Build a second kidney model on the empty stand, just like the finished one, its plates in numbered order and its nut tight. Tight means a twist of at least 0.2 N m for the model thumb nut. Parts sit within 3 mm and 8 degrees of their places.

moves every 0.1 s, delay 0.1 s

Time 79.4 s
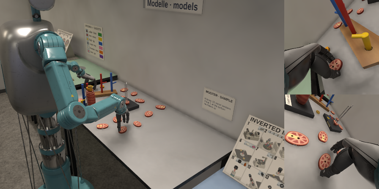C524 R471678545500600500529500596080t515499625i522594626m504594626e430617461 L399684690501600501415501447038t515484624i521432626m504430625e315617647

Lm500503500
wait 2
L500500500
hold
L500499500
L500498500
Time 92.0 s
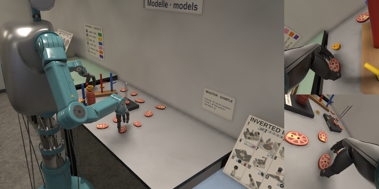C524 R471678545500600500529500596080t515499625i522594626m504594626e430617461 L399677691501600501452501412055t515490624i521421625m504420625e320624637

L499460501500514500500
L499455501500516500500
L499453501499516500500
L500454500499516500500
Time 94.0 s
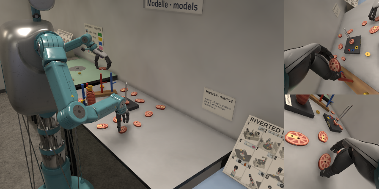C524 R471678545500600500529500596080t515499625i522594626m504594626e430617461 L433630657501600500401501517054t515490624i521421625m504420625e344606665

L531499470499517500500
L531499470500517499500
L531499470500517499500
L531499470500517500500
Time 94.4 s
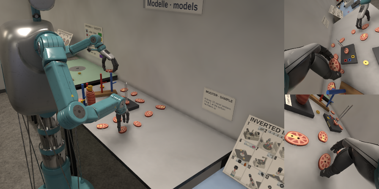C524 R471678545500600500529500596080t515499625i522594626m504594626e430617461 L447630644501600499409501541055t515489625i521420626m505419625e361607662

L531499469500517500500
L530499469500517500500
L530499469500518500500
L530500470500517499500
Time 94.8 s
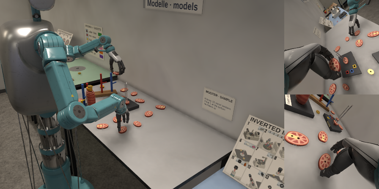C524 R471678545500600500529500596080t515499625i522594626m504594626e430617461 L460630631500600499423500563055t515489625i521420626m505419625e378604655

L529501471500516499500
L526504474500514500500
L519509481500511500500
L512513488500506499500
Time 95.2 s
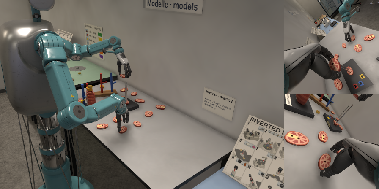C524 R471678545500600500529500596080t515499625i522594626m504594626e430617461 L471631619499600499439500579054t515489625i521420626m505419625e392600647

L505512495500502499500
L501508498
L500504500
hold
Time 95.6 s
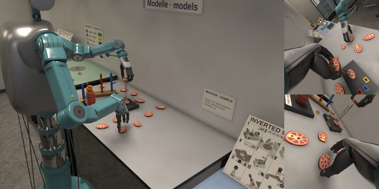C524 R471678545500600500529500596080t515499625i522594626m504594626e430617461 L473635617500600499442500581054t515489625i521420626m505419625e393601645

hold
hold
L498502501
L497505502499501499500
L498505502
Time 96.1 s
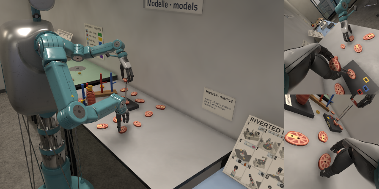C524 R471678545500600500529500596080t515499625i522594626m504594626e430617461 L473636617500600499442501581054t515489625i521420626m505419625e392601646

L499504500
L500503499
L500503500
L500504500
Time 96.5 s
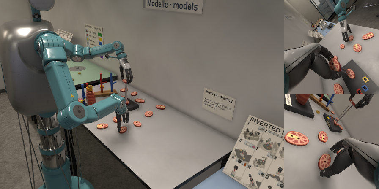C524 R471678545500600500529500596080t515499625i522594626m504594626e430617461 L473638617501600499442502582054t515489625i521420626m505419625e391602645

L500506500
L500507500
L500507500
L500506500
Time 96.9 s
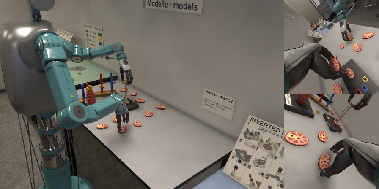C524 R471678545500600500529500596080t515499625i522594626m504594626e430617461 L473640617501600499442502582054t515489625i521420626m505419625e391603645

L500505500
L500505500
L500507500
L500508500
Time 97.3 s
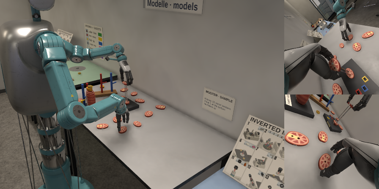C524 R471678545500600500529500596080t515499625i522594626m504594626e430617461 L473641617501600498442502582054t516489625i521421626m505419625e391603645

L499509500
L499513500
L499516500
L500519500t500493499i500506499m499504499
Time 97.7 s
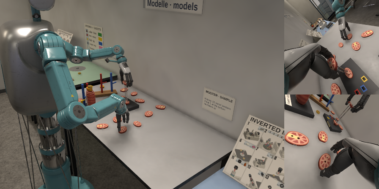C524 R471678545500600500529500596080t515499625i522594626m504594626e430617461 L472646617501600498442502582046t516484624i520424625m505422625e390605644

L500521499t499494499i500505499m499504499
L500519499t499494499i501505499m499504500
L500514500m500504500
L501510501t500501501i500499501m500500501
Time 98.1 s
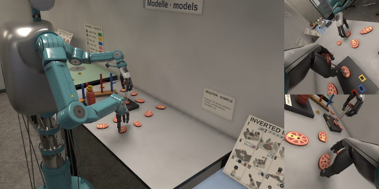C524 R471678545500600500529500596080t515499625i522594626m504594626e430617461 L472654617501600499442502582033t515477623i521430624m504426624e390607641

L501506501t500499501i500501501m500504501
L500503501t500503501i500497501
Lm500505500
Lm500505500
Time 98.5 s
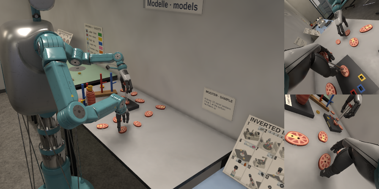C524 R471678545500600500529500596080t515499625i522594626m504594626e430617461 L472656617501600499442502582034t515478624i521429625m504430625e390607641

Lm500505500
Lt500501500i500499500m500494500
Lt500508500i500492500m500486500
Lt500515500i500485500m500482500
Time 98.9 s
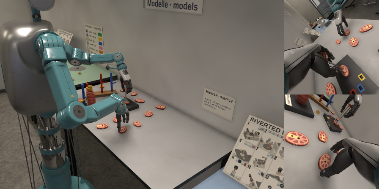C524 R471678545500600500529500596080t515499625i522594626m504594626e430617461 L472656617501600499442502582036t515480624i521426625m504430625e390607641

Lt500521499i499479499m500482500
Lt500518500i500481499m500482500
Li500489500
Lt500504500i500497500
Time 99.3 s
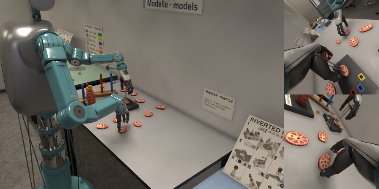C524 R471678545500600500529500596080t515499625i522594626m504594626e430617461 L472656617501600499442502582082t515502624i521403625m504407626e390607641

hold
hold
hold
L500496499
L500492499
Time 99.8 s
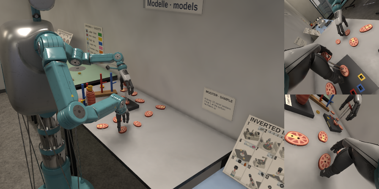C524 R471678545500600500529500596080t515499625i522594626m504594626e430617461 L472656617501600498442502582086t515504624i521403625m504403626e390607641

L500487500
L500484500
L500481499
L499479499
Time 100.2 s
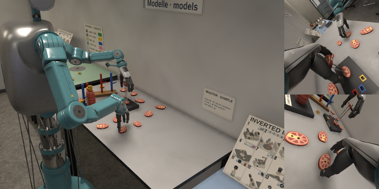C524 R471678545500600500529500596080t515499625i522594626m504594626e430617461 L472649617501600499442502582086t515504624i521403625m504403626e390606643

L500481500
L500484501
L500488501
L500493501
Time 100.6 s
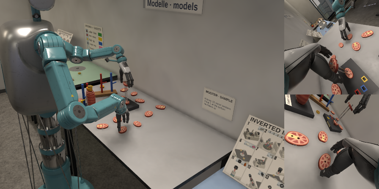C524 R471678545500600500529500596080t515499625i522594626m504594626e430617461 L472642617501600499442502582086t515504624i521403625m504403626e390604644

L500497500
hold
hold
hold
L501500500501502502500t500499500i500501500
